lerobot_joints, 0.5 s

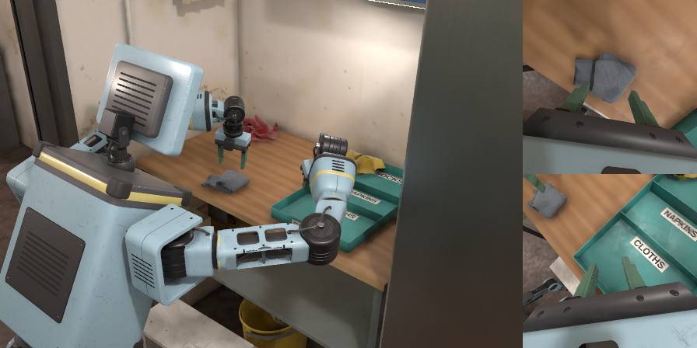R joints 121 50 -73 85 -78 76 -20, 629 -253 138, 32 47 -83, 82 -57 -1, 43. L joints 135 7 -100 56 -82 95 66, 638 91 97, 7 15 -99, 34 -93 -11, 70. Torso joints 368. Base. Camera -620 -1073 969, 68 56 -47, 63 -77 0
{"right_j1.pos": 121.1, "right_j2.pos": 50.3, "right_j3.pos": -72.5, "right_j4.pos": 84.6, "right_j5.pos": -78.5, "right_j6.pos": 76.3, "right_j7.pos": -20.4, "right_grip.pos": 39, "left_j1.pos": 135.3, "left_j2.pos": 7.5, "left_j3.pos": -100.3, "left_j4.pos": 55.9, "left_j5.pos": -81.6, "left_j6.pos": 95.2, "left_j7.pos": 66.3, "left_grip.pos": 64, "t1.pos": 368.4, "forward.pos": 0.0, "left.pos": 0.0, "turn_left.pos": 0.0}

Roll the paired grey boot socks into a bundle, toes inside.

{"right_j1.pos": 121.1, "right_j2.pos": 50.3, "right_j3.pos": -72.5, "right_j4.pos": 84.5, "right_j5.pos": -78.5, "right_j6.pos": 76.3, "right_j7.pos": -20.4, "right_grip.pos": 39, "left_j1.pos": 134.1, "left_j2.pos": 2.8, "left_j3.pos": -101.4, "left_j4.pos": 52.6, "left_j5.pos": -83.0, "left_j6.pos": 96.0, "left_j7.pos": 59.5, "left_grip.pos": 53, "t1.pos": 368.4, "forward.pos": -0.1, "left.pos": 0.0, "turn_left.pos": 0.0}
